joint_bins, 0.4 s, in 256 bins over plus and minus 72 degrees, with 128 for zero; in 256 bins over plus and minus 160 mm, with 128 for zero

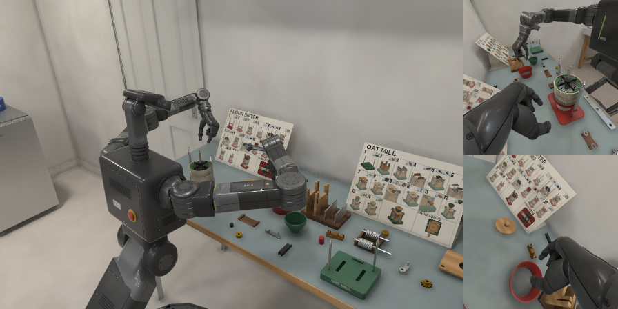R joints 99 52 -91 105 -105 60 -147, 529 -178 162, -1 0 -100, 90 43 0, 23, tips 15 20 124, 15 73 125, 7 44 74, -10 40 66, -21 39 60. L joints 101 36 -92 50 139 -105 -54, 500 234 228, -48 -3 -88, -5 100 -1, 23, tips 15 -20 125, 15 -73 126, 7 -44 74, -10 -40 66, -21 -39 60. Torso joints 266. Base. Camera -559 -1059 991, 61 64 -46, 70 -71 -6

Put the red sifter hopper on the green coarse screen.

124 131 120 125 124 116 125 61 128 128 128 128 128 128 128 128 128 128 128 128 128 128 128 129 128 128 129 128 128 129 62 128 128 128 128 128 128 128 128 128 128 128 128 128 128 128 124 128 128 128
